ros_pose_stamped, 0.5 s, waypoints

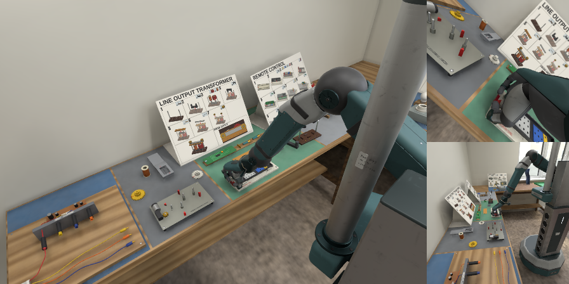R 16 605 18, -5 0 -100, 2 100 0, 11, tips 17 28 106, 17 65 108, 6 44 68. Base. Camera -454 69 785, 47 64 -61, 77 -63 -6
pose: {position: {x: 0.0160, y: 0.6055, z: 0.0183}, orientation: {x: -0.009, y: -1.000, z: -0.001, w: 0.023}}
gripper: {position: 0.0113}
thumb: {thumb_x: 0.0173, thumb_y: 0.0282, thumb_z: 0.1063}
index: {index_x: 0.0174, index_y: 0.0653, index_z: 0.1076}
middle: {middle_x: 0.0062, middle_y: 0.0438, middle_z: 0.0677}
base: {forward: 0.0000, left: 0.0000, turn_left: 0.000}

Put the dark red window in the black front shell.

pose: {position: {x: 0.0045, y: 0.6109, z: 0.0190}, orientation: {x: 0.048, y: -0.999, z: 0.003, w: -0.011}}
gripper: {position: 0.0083}
thumb: {thumb_x: 0.0173, thumb_y: 0.0297, thumb_z: 0.1053}
index: {index_x: 0.0177, index_y: 0.0621, index_z: 0.1065}
middle: {middle_x: 0.0062, middle_y: 0.0437, middle_z: 0.0679}
